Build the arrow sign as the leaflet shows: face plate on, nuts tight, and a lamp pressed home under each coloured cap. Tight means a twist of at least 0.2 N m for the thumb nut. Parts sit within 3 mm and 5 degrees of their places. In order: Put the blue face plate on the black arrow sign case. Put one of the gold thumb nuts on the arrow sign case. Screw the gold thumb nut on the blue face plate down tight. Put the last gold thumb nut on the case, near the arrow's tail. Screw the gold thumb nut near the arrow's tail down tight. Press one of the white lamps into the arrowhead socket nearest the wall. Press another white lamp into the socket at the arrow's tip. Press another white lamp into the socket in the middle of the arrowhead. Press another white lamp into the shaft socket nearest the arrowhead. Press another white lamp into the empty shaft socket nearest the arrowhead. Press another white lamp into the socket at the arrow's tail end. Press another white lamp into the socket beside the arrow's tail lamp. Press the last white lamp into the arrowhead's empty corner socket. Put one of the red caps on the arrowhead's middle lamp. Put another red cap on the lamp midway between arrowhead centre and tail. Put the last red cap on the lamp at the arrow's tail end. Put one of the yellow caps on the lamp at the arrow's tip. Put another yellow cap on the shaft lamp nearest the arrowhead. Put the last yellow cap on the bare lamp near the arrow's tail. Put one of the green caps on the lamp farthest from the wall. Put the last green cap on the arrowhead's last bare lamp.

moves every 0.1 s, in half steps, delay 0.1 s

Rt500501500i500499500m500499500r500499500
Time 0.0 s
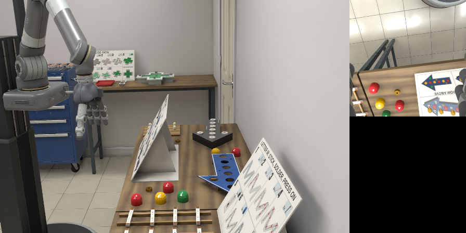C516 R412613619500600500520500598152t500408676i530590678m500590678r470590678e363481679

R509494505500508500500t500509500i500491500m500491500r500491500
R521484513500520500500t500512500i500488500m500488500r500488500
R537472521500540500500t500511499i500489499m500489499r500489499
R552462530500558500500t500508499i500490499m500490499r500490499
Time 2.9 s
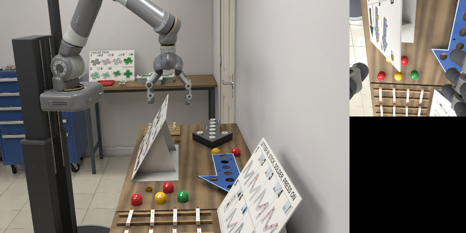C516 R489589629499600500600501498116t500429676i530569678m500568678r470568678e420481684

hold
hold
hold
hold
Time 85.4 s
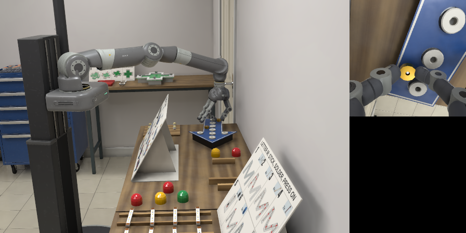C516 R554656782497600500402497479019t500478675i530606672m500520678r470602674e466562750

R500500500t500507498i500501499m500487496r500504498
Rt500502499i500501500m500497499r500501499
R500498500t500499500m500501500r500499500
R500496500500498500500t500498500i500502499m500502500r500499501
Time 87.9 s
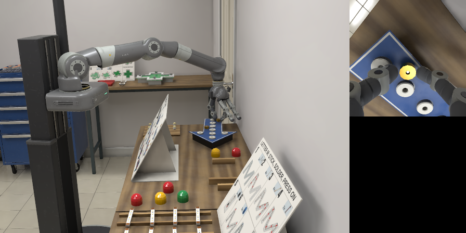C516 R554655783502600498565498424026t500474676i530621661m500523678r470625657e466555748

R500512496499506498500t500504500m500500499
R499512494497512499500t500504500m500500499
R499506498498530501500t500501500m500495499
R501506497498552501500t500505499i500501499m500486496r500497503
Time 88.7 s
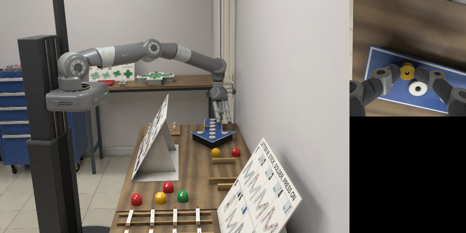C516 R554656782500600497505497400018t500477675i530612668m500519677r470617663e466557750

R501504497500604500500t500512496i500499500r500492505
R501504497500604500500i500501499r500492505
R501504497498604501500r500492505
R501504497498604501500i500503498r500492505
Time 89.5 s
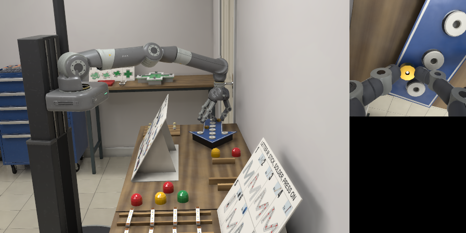C516 R554656782497600500404497472018t500478675i530604673m500519677r470600674e466563750

Rr500497501
hold
Ri500504497m500481493
R499502498t500505498i500502499m500491497r500501500
R499500498t500499500i500501500m500499500
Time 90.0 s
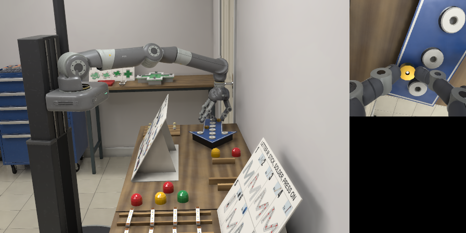C516 R554656782497600500402497479018t500478675i530604673m500519678r470595676e466563750

R499498498t500498500m500501500
R501496497t500497500m500503500
R501496497500488500500t500497500i500499500m500504500
R500496500500464500500t500497500i500501499m500504500r500502499
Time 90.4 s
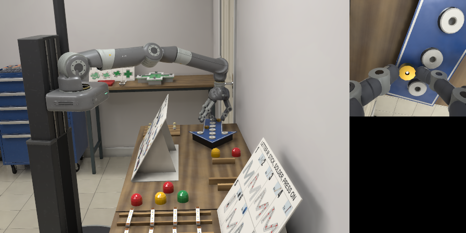C516 R554656782497600499402497480023t500475675i530604672m500521678r470596676e466563750

R500496500500436500500t500498500i500505497r500508496
R500496500500414500500i500512492m500502500r500517490
R500496500502402499500t500499501i500515489r500520488
R500498500502398499500m500501500r500516489
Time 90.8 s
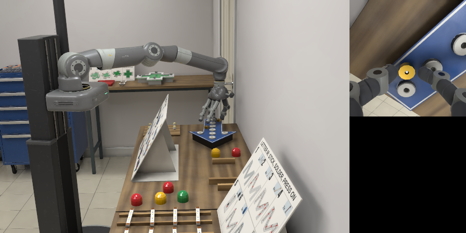C516 R554655782498600498427497432030t500473675i530611668m500525678r470608670e466562750

R497500499500398500500i500510492r500512491
R500500500500398500500t500499500i500506495r500507494e495488504
R500500500500398500500i500504496r500505496
R500502500500398500500r500502498
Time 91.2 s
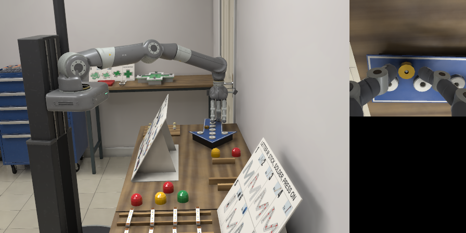C516 R554655782500600497498497400031t500472676i530623658m500526678r470622659e465558750

R499502498500404500500i500503497r500503497
R497504499500422500500i500503497
R496504502500446500500i500503497r500503497
R498502501500474500500i500503497r500504496
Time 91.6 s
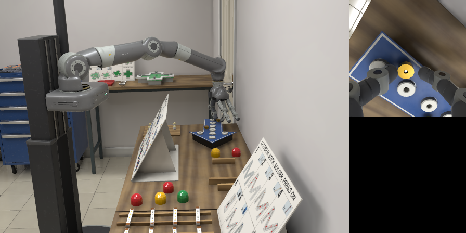C516 R554655782502600497559497420030t500473675i530620661m500526678r470622660e466555749

Ri500503497
Rt500497501i500503497
Rt500496501
Rt500503501i500507494m500495500r500503497
R498506501
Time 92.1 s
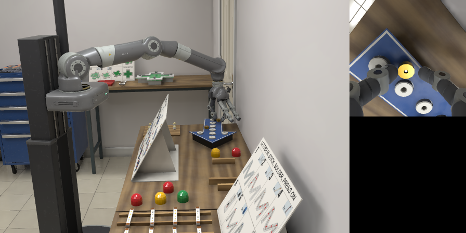C516 R554655782502600498564497424030t500473675i530617663m500526678r470622659e466554749

R500508500t500503501m500495500
Rt500499500i500503497m500499499r500503497
R502506499500502500500t500503499i500499500m500493497r500502498
R502506499500508500500t500508497i500495504m500486494r500498501
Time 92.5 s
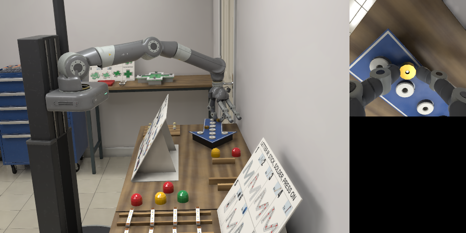C516 R554656782502600498564497423022t500477675i530624657m500522678r470621660e466554749

R500504500498520501500t500511496i500493506m500481493r500495504
R500504500498542501500i500492506r500493505
R502504499500564500500i500492506r500495504
R502502499499584498500i500492506r500497502
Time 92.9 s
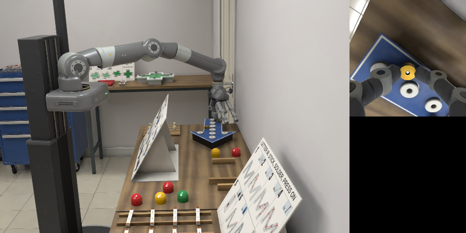C516 R554656782501600497545497411019t500478674i530616664m500520677r470611668e466556750

R502504499499598498500i500492505r500499500
R502502499500602500500i500492505
R501502497500602500500i500492505r500501499
R501504497498602501500i500492505
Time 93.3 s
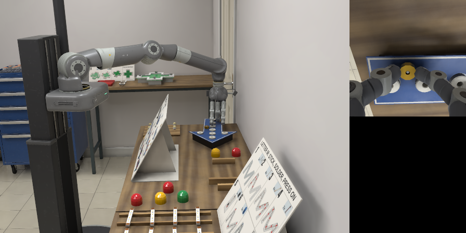C516 R554656782499600498474497404019t500478674i530607670m500520677r470604673e465559750

R501502497498604501500i500492505
R501502497500604500500
R499502498500596500500
R499502498498576501500
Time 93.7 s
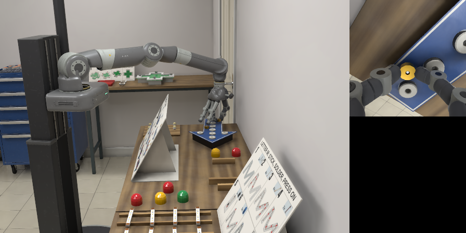C516 R554656782497600499414497449019t500478674i530599675m500520677r470603673e466563750

R499502498498552501500
R499502498500526500500
R499502498500508500500
hold
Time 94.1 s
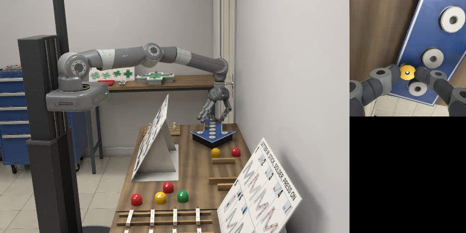C516 R554656782497600499402497480019t500478674i530598676m500520677r470603673e466563751

hold
R499500498t500507498m500488496r500503498
R499498498t500502499m500497499r500501499
R499496498t500499500m500501500r500501500
R499496498500496500500t500498500m500502500
R499496498500478500500t500498500m500503500
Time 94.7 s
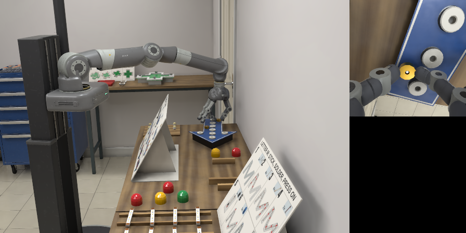C516 R554656782497600499402497480021t500476675i530598676m500521677r470600675e465563751

R500496500500454500500m500502500
R500494500500426500500t500498500i500503498m500502500r500503499
R500496500500406500500t500499500i500508496m500502500r500506496
R500498500500400500500t500498500i500515491m500502500r500512492
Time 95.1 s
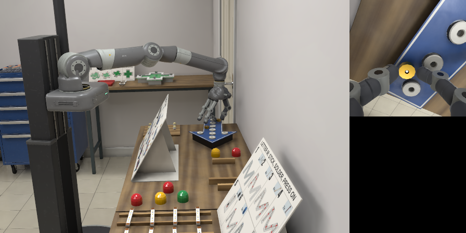C516 R554655782497600499410497456025t500474675i530598676m500523677r470603673e466562750

R500500500500398500500t500498501i500519487m500502501r500515489
R500498500502398499500i500516488
R500498500502398499500i500511491r500507495
R499500498500396500500i500507494m500501500r500505495
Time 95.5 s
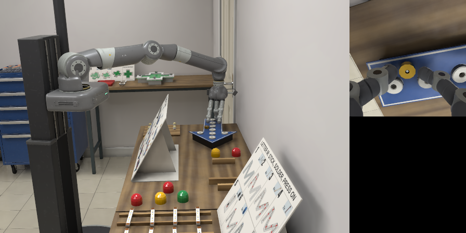C516 R554655782499600497476497403030t500472675i530617663m500526678r470617664e465559750

R499504498500398500500r500506495
R500502500500412500500
R497504499501432502500t500499500
R498504501500458500500t500497501
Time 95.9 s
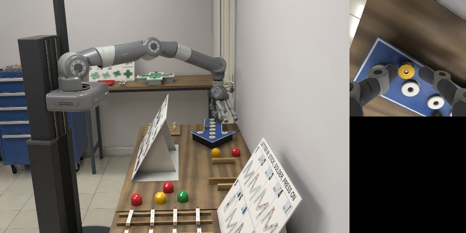C516 R554655782502600497549497413030t500473675i530624658m500526678r470624658e466555749

R498502501500484500500
R498502501t500496501
hold
Rt500497501i500501499m500499500
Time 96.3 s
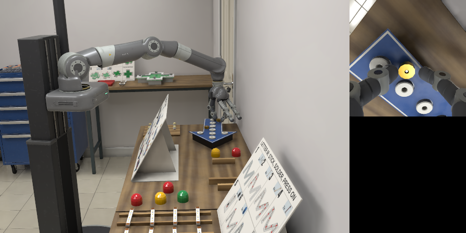C516 R554655782502600498565497424030t500474675i530624658m500527678r470625657e466554749

R498504501t500503501m500495500
R498508501
R500508500t500500501m500495500
Rt500499500m500499499
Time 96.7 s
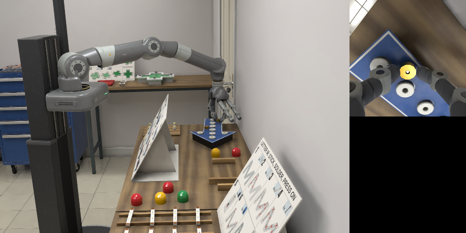C516 R554656782502600498565497424023t500477675i530625657m500523678r470625657e466554749

R502506499498504501500t500503499i500497503m500491497r500498502
R500506500498510501500t500509497i500493506m500484494r500494505
R500506500499528498500t500512496i500493506m500480492r500492507
R500504500499552498500i500492506m500481493r500492506
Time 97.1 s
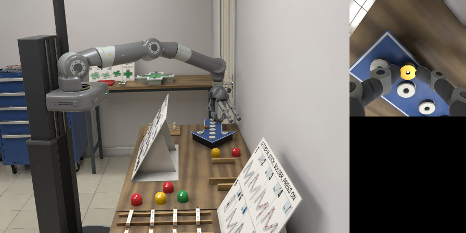C516 R554656782501600498560497420020t500478675i530621660m500521677r470621660e466556749

R502504499500574500500i500492506r500492506
R502504499500592500500i500492506r500492506
R501504497500600500500i500492505r500492505
R499504498498604501500i500492505r500492505
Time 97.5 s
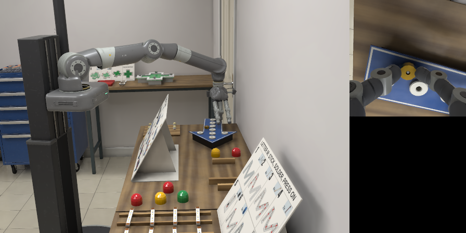C516 R554656782500600497505497400019t500478674i530611667m500521677r470612667e466558750

R499504498498604501500i500492505r500494504
R501504497500604500500i500492505r500493504
R499504498500604500500i500492504
R499504498498604501500r500497501
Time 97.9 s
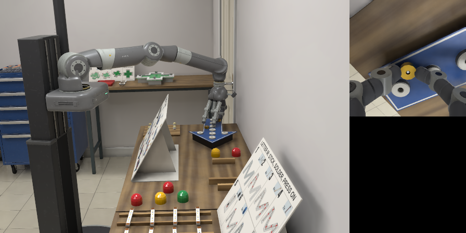C516 R554656782498600498434497425019t500478674i530602673m500520677r470603673e466562750

R499504498498590501500r500497501
R499504498498570501500i500496501r500497501
R499504498500544500500i500497501r500495502
R499504498500518500500
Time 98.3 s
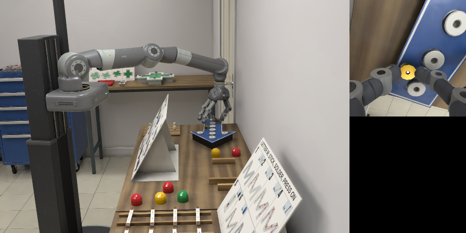C516 R554656782497600499403497476019t500478674i530595676m500520677r470598675e466563750

hold
hold
R497502499t500508498m500487496
R497500499t500502499m500496499
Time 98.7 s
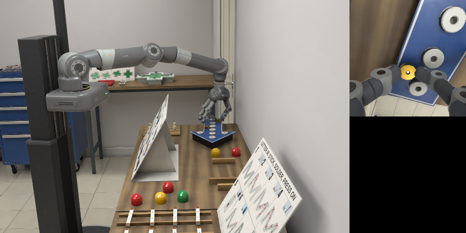C516 R554656782497600500402497480019t500478674i530595676m500520677r470596676e466563750

R497498499t500499500m500501500
R499496498500498500500t500498500m500502500
R499496498500478500500t500498500m500503500
R499496498500454500500
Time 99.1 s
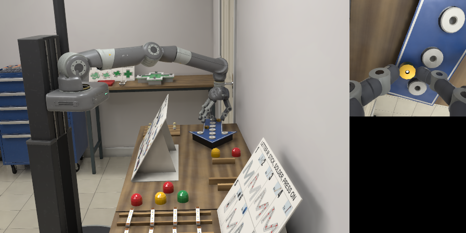C516 R554655782497600499403497477023t500476675i530595676m500522678r470596676e465562751

R500496500500426500500
R500496500500406500500
R500498500500400500500t500499500i500507497m500502500r500507497
R500500500500398500500t500498500i500516491r500516491
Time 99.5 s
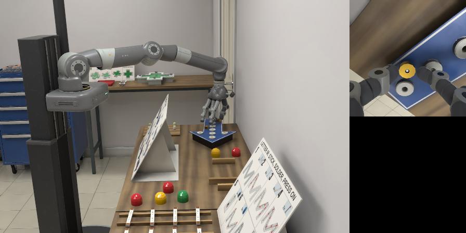C516 R554655782498600498433497426026t500475675i530595676m500524678r470596676e466561750

R500498500500398500500i500517491m500502500r500517490
R499498498500398500500t500498500i500516490r500516489
R499500498500398500500t500498501i500513491r500513490
R500504500500398500500i500512491r500510492
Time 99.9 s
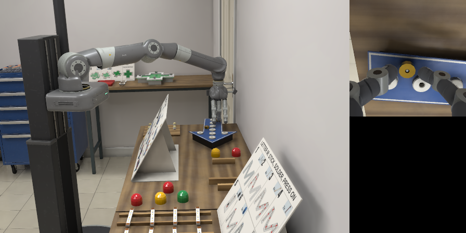C516 R554655782500600497506497400030t500473675i530614665m500526678r470615665e465558750

R500502500500412500500m500501500r500507495
R497504499501432502500
R496504502501458502500i500501499r500502499
R498502501500482500500t500497501
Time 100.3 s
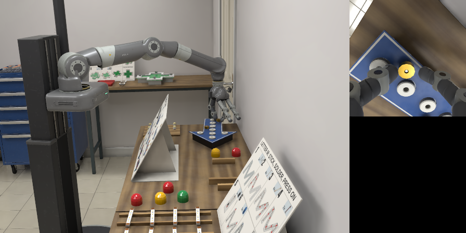C516 R554655782502600498562497421030t500474675i530624658m500526678r470624657e466555749

R498502501t500496501
Rt500495501i500501499
Rt500497501r500501499
R498504501t500503501m500496500
R498508501
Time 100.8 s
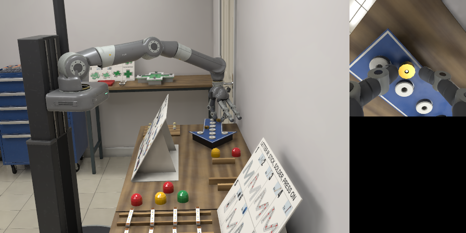C516 R554655782502600498565497424029t500474675i530624658m500527678r470623658e466554749

R500508500t500503501i500501499m500496500
Rt500498500m500496500
R501506497500506500500m500496500
R502506499500512500500t500502500m500497499
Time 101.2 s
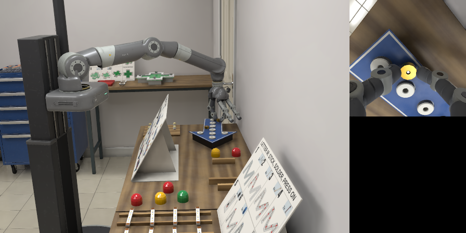C516 R554656782502600498565497424022t500478675i530624657m500523678r470623659e466555749

R500504500500530500500t500507498i500494505m500490496r500498501
R500504500500552500500t500512496i500493506m500483493r500494505
R502504499498574501500t500513496i500493506m500482493r500492507
R502502499498592501500i500492506m500482493r500493505
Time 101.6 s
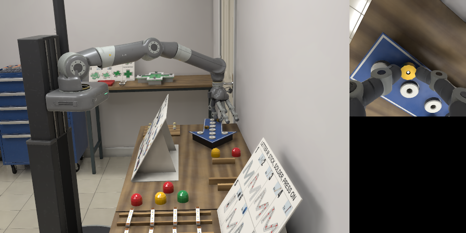C516 R554656782501600498547498412019t500479675i530621660m500521677r470618663e466556749

R501504497499602498500i500492506r500494504
R499504498499604498500i500492506r500495503
R499502498498604501500t500511496i500492505r500493504
R499504498498604501500i500492505r500493504
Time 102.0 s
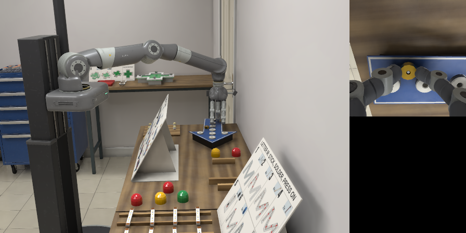C516 R554656782500600497476497403018t500479675i530612667m500521677r470610669e466559750

R499504498500604500500i500492505r500493504
R498502496500604500500i500492504r500493504
R498504496498590501500
R497504499498568501500
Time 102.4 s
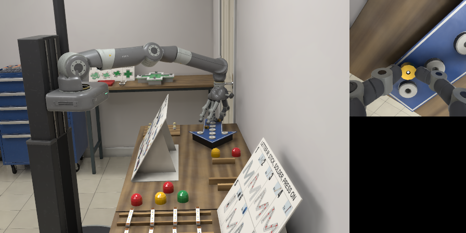C516 R554656782498600499415497448018t500479675i530602673m500521677r470602673e466562750

R497502499500542500500i500496502r500498501
R497502499500518500500
hold
hold
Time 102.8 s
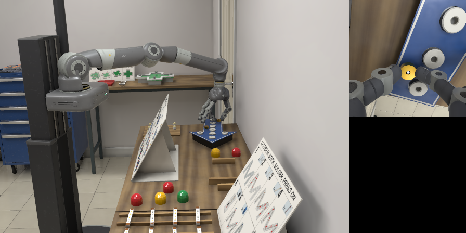C516 R554656782498600499402498479018t500479675i530596676m500521677r470598675e466562750

R497500499t500508497m500487495r500499500
Rt500502499m500496499
R497498499t500499500i500501500m500501500r500501500
R497494499501498502500t500498500m500502500r500501500
R497494499501478502500t500497500m500504500
R500496500500454500500
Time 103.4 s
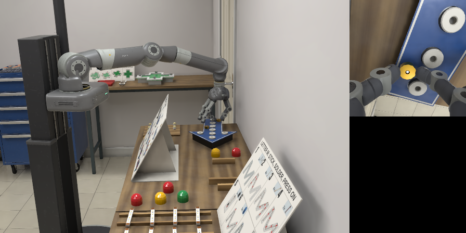C516 R554655782497600499402497479022t500477675i530596676m500522677r470599675e466562750

R500496500500428500500m500502500
R500496500500408500500t500498500i500505497r500505497
R500498500500398500500t500498500i500514492m500501500r500514491
R499500498500396500500t500497500i500520487r500516490
